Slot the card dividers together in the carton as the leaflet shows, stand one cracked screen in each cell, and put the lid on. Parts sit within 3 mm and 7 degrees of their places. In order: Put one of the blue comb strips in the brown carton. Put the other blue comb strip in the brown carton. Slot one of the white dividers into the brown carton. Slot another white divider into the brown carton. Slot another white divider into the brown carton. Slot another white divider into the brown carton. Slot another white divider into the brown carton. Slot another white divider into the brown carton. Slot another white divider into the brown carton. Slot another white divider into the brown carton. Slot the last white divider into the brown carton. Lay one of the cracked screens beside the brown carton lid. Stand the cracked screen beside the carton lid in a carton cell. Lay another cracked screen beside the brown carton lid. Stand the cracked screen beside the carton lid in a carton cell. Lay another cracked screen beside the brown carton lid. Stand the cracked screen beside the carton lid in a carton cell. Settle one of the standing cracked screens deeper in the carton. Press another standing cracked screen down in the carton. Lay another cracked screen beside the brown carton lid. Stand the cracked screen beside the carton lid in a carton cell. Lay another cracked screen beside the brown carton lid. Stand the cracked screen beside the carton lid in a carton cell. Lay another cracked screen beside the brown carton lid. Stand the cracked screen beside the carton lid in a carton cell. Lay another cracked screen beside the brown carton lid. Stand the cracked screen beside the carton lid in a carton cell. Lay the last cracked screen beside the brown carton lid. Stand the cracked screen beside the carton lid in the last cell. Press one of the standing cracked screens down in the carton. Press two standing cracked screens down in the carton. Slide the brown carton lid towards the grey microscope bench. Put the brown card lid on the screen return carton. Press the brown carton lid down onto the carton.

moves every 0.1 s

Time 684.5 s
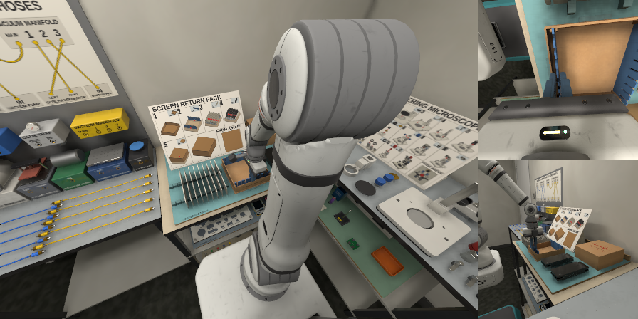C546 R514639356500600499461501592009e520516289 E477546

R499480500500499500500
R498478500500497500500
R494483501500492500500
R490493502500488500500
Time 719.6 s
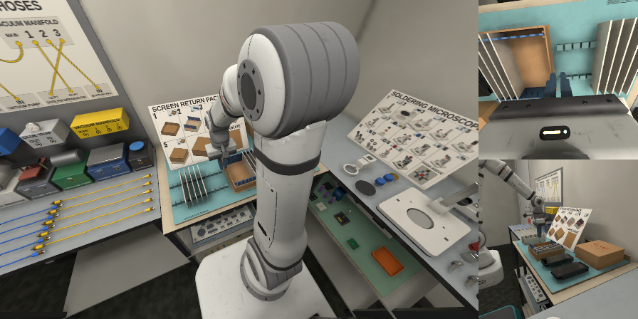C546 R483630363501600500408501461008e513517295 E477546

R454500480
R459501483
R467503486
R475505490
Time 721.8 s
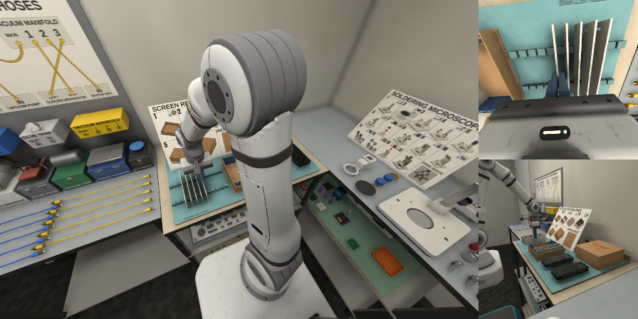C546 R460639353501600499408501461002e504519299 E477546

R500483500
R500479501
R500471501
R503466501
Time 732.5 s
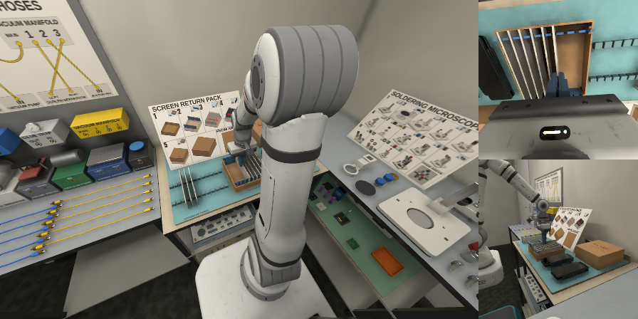C546 R503635371501600500408500461002e517518302 E477546

R500510499
R500509499
R500506500
hold
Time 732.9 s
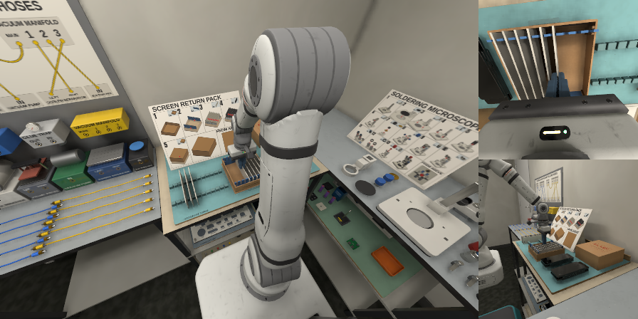C546 R503638371501600500408500461002e516518304 E477546

hold
R500503500500500500514
R500503500500500500507
hold
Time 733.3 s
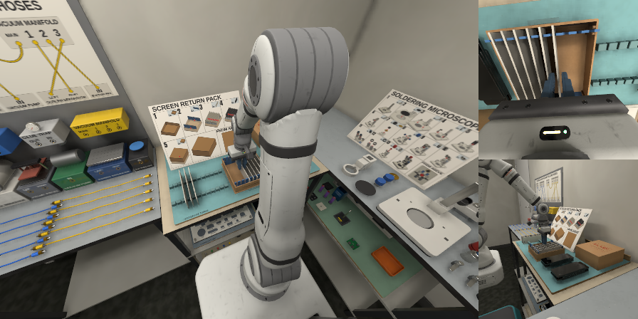C546 R503639371501600500408500461016e516519304 E477546

R500499500
hold
hold
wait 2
R500495500
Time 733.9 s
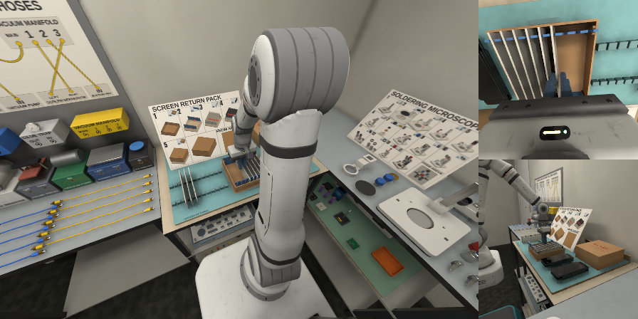C546 R503639371501600500408500461008e516519304 E477546

R500489500
R498481499
R494478497
R482483493
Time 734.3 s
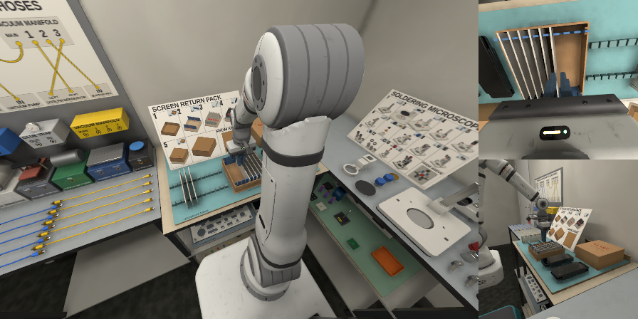C546 R501632370501600500408500461008e517517299 E477546

R470491488
R459497484
R454499480
R451500479
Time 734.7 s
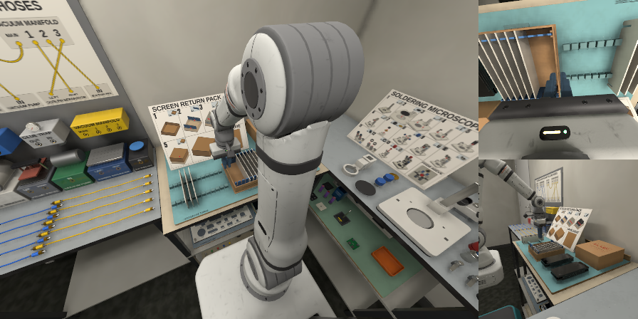C546 R484630363501600500408501461008e514517295 E477546

R450501479
R450501479
R450501479
R453500480
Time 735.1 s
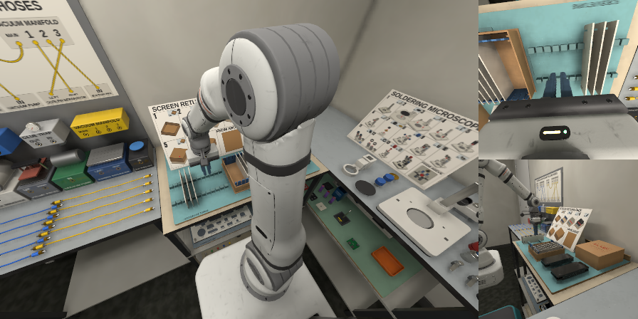C546 R466630356501600500408501461008e509517295 E477546

R457500481
R466502485
R474504489
R485510495
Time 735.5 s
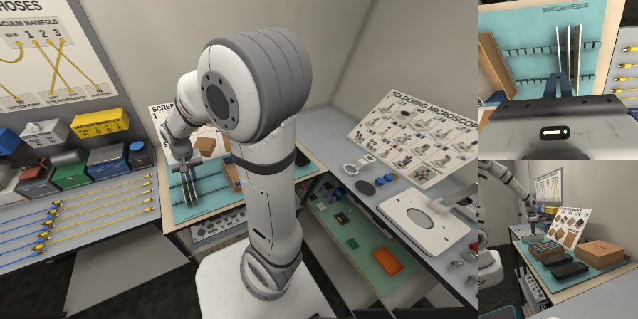C546 R451631349501600500408501461008e504518296 E477546

R494514498
R499515499
R500512500
R500510500
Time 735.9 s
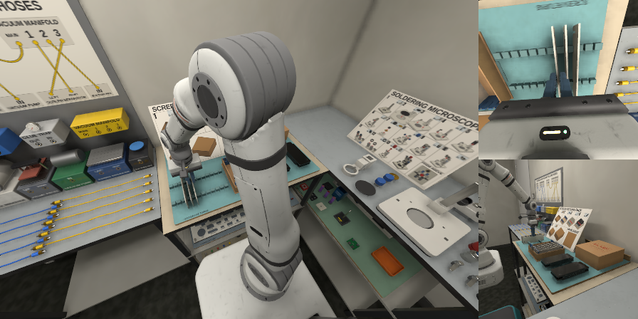C546 R450637349501600500408501461008e501519298 E477546

R501509500
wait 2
R500500500
hold
R500500500500500500492
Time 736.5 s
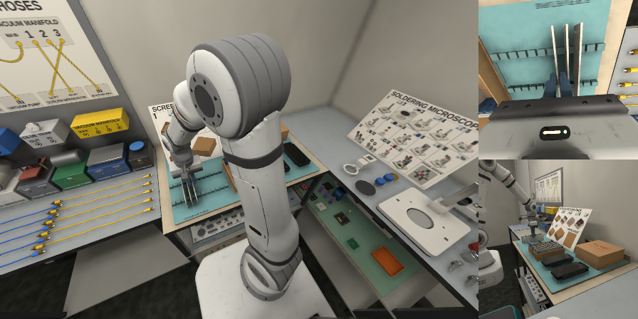C546 R451639349501600500408500461008e500520299 E477546

hold
hold
hold
hold
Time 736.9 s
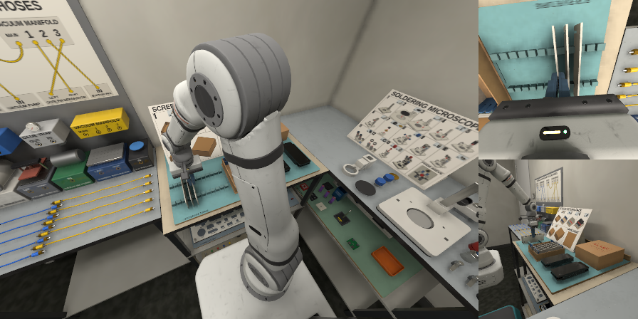C546 R451639349501600500408500461002e500520299 E477546

hold
R500495500
R500489500
R500483500
R500480500
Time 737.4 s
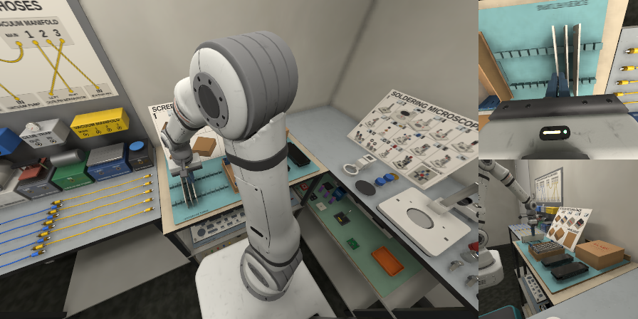C546 R451635349500600500408500461002e502519298 E477546

R499471500
R502465501
R517467507
R534477515
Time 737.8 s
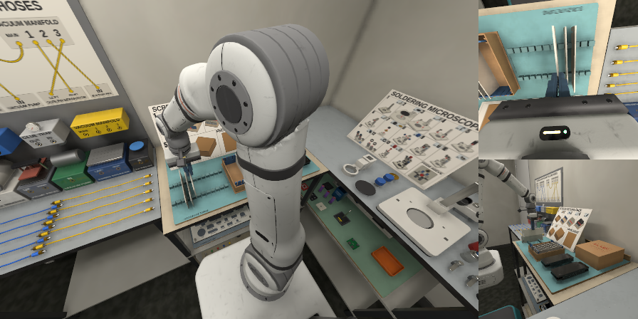C546 R453623350500600500408500461002e508517292 E477546

R546488520
R551496522
R553500522
R553500522
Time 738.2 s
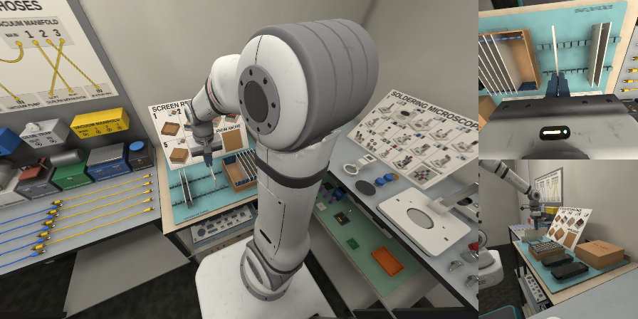C546 R470619357500600499408500461002e514516289 E477546

R552501521
R550501520
R543501518
R534502514
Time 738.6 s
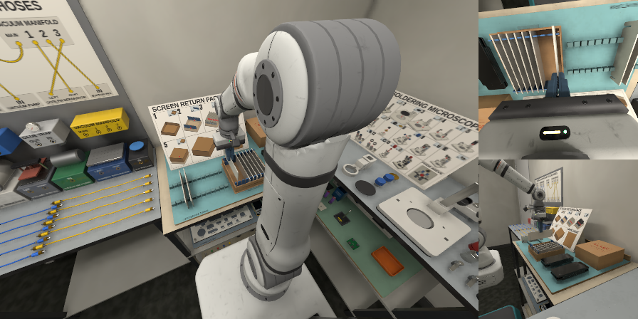C546 R490619366500600499408499461002e517516290 E477546

R522506509
R513509505
R505511502
R501511501
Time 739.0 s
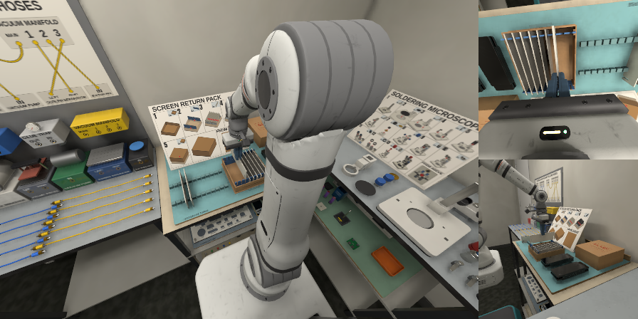C546 R499622369500600500408500461002e518516293 E477546

R500510500
R500508500
R500507500
R500507500
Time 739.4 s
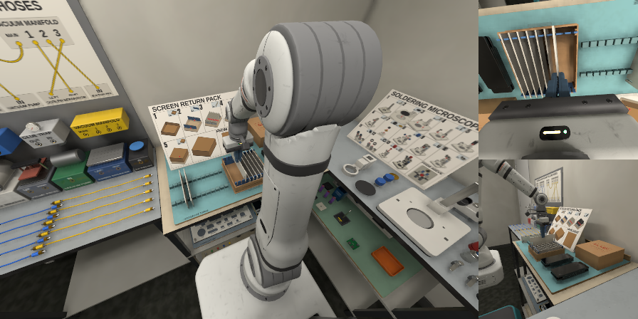C546 R499626369501600500408500461002e517516295 E477546

R500508500
R500509500
R500511500
R500512500
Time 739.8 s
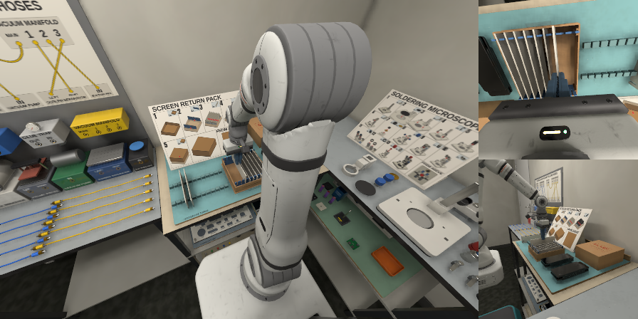C546 R499630369501600500408500461002e517517297 E477546

R500512500
R500512500
R500511499
R500511500
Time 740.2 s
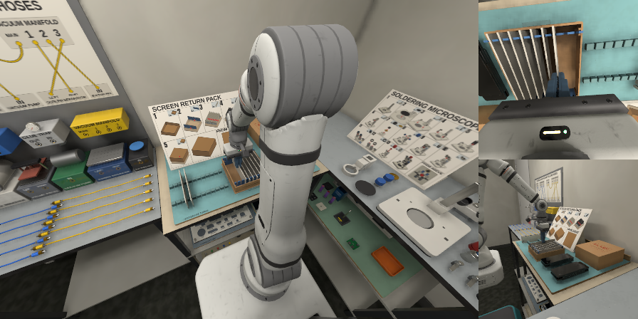C546 R499635369501600500408500461002e516518300 E477546

R500511500
R500510501
R500506500
hold
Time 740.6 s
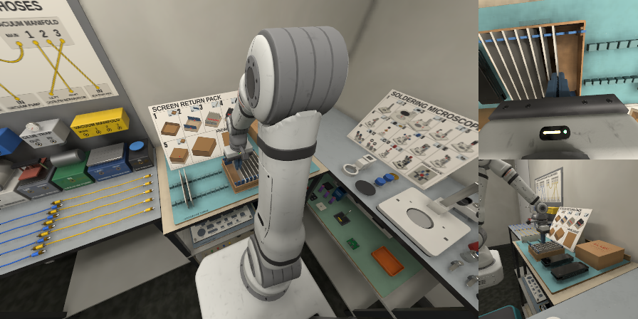C546 R499638370501600500408500461002e515518303 E477546

hold
R500503500500500500514
R500503500500500500507
hold
hold
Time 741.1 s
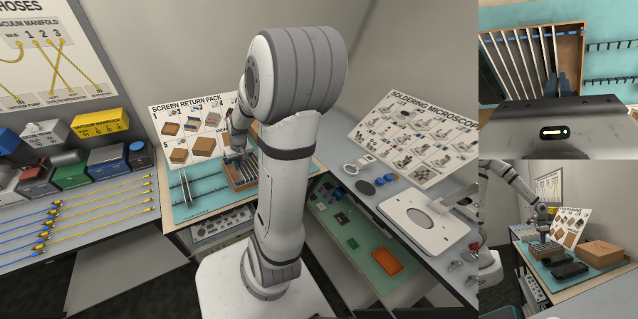C546 R499639370501600500408500461007e515518303 E477546

hold
hold
hold
hold
R500494500
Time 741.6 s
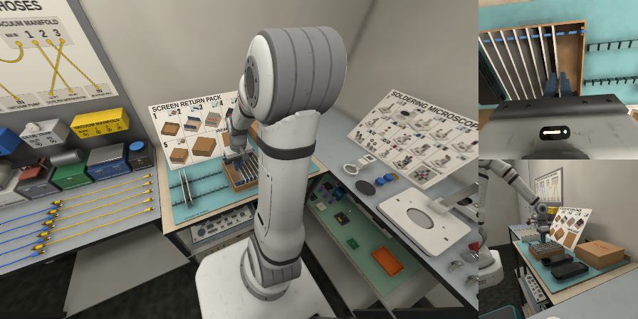C546 R499639369501600500408500461008e515518303 E477546

R500488500
R498481499
R494478497
R483483492
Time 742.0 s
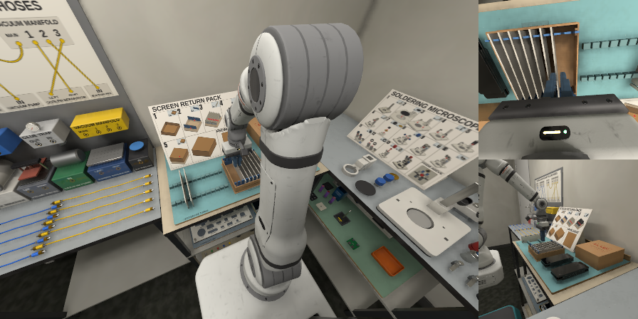C546 R497631369501600500408501461008e516517298 E477546

R471491487
R459497483
R453499480
R451500479
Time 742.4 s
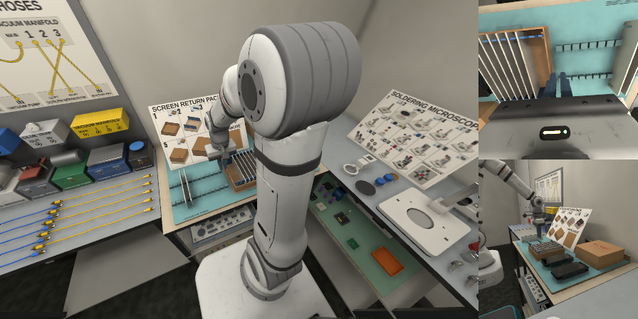C546 R480630361501600500408501461008e514517295 E477546

R451500479
R450501480
R450501480
R452501481
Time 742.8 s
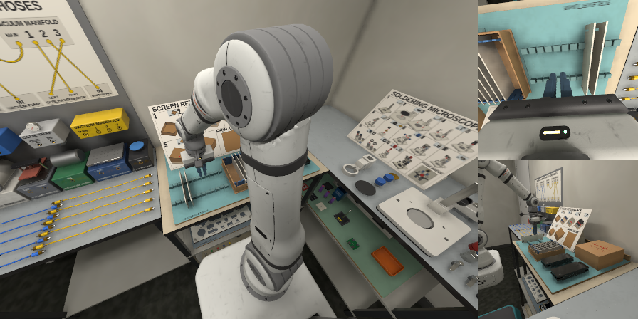C546 R462630354501600500408501461008e508517295 E477546

R457500482
R465501485
R473504489
R484510494
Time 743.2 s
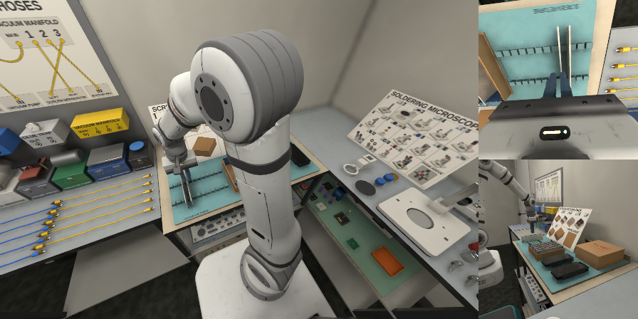C546 R447631347501600500408501461008e502518296 E477546

R493514498
R499515500
R501512500
R501511500
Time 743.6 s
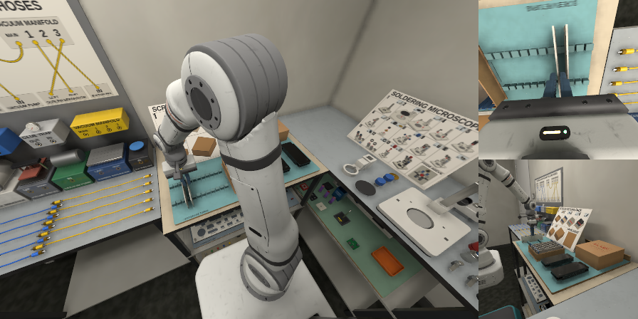C546 R446637347501600500408501461008e499520299 E477546

R500509500
hold
R500502500
hold
hold
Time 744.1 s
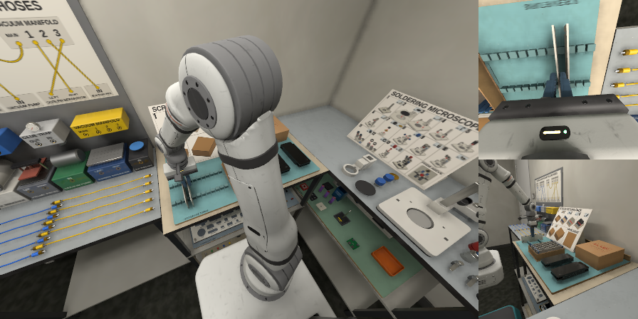C546 R446639347501600500408500461008e497520300 E477546

R500500500500500500492
hold
hold
hold
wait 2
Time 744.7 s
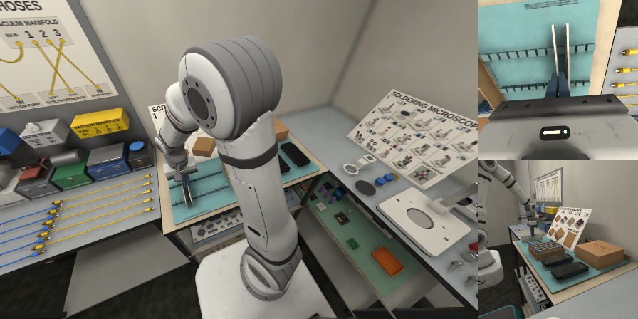C546 R446639347501600500408500461002e498520300 E477546

R500494500
R500489500
R500483500
R500479500
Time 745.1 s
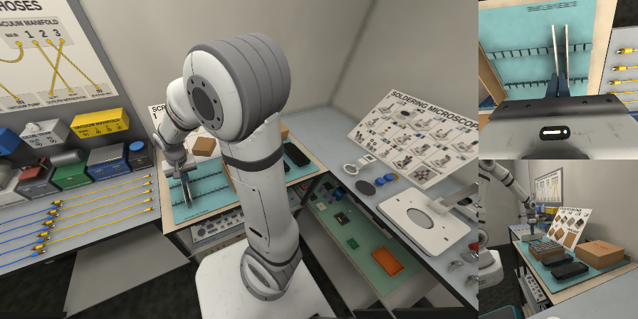C546 R446634347501600500408500461002e499519298 E477546

R500470500
R503464501
R517468507
R533477514
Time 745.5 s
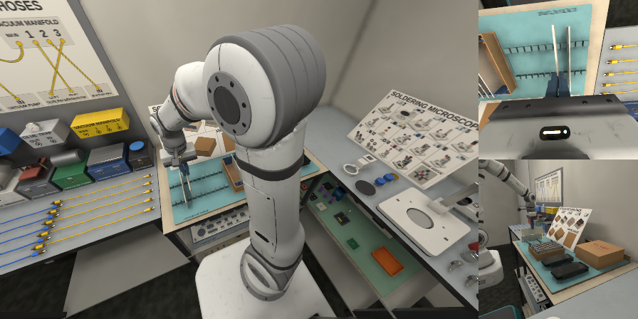C546 R450621349500600500408500461002e506517293 E477546

R546489519
R551496521
R553500522
R553500522
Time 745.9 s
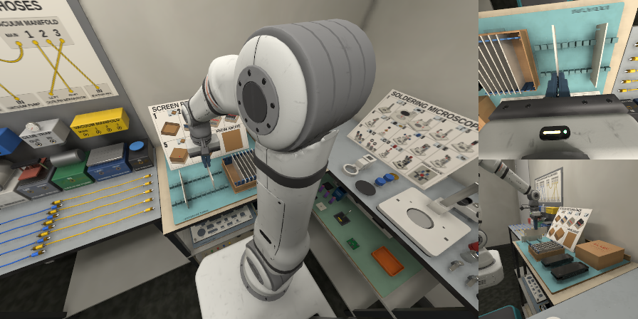C546 R471620358500600499408499461002e513516290 E477546

R552500522
R550501521
R544501519
R535502515
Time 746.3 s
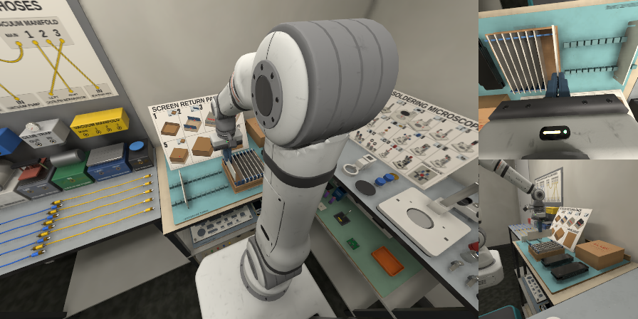C546 R490619366500600499408500461002e517516290 E477546

R523505510
R513509505
R505511502
R501511500
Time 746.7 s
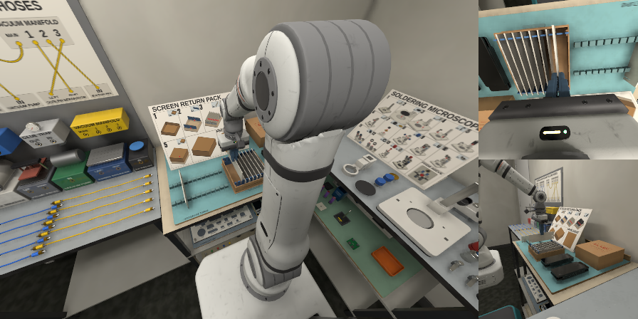C546 R495623368501600500408500461002e517516292 E477546

R500509500
R500508500
R500507500
R500507500
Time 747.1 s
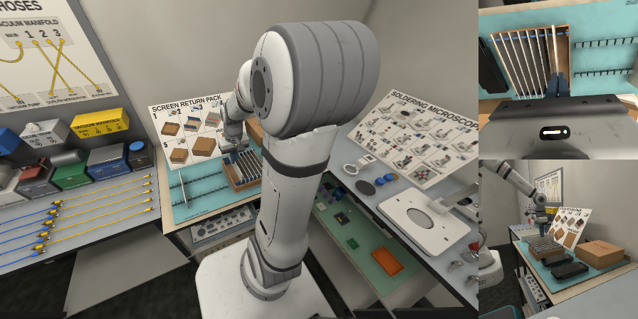C546 R495626368501600500408500461002e517516294 E477546

R500509500
R500510500
R500511500
R500511500
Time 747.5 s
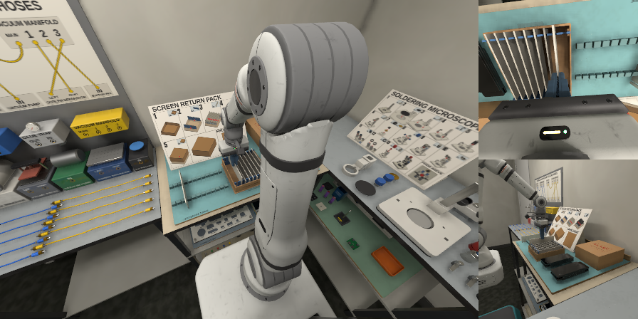C546 R495631368501600500408500461002e516517296 E477546

R500512500
R500512500
R500512500
R500511500
